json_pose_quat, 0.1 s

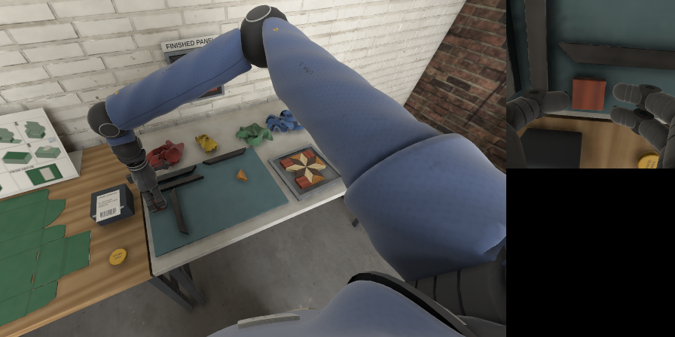R 674 174 860, 0 -1 -100, -99 -15 0, 48, tips 0 -36 158, 15 35 160, -15 35 160. Camera 132 -25 1531, 63 -21 -74, -31 -95 0
{"arm": {"position": [0.674, 0.174, 0.860], "rotation": [0.004, 0.759, -0.651, 0.002], "gripper": 0.048, "thumb": [0.000, -0.036, 0.158], "index": [0.015, 0.035, 0.160], "middle": [-0.015, 0.035, 0.160]}}

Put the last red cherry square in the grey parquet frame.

{"arm": {"position": [0.674, 0.184, 0.847], "rotation": [0.000, 0.756, -0.655, 0.000]}}
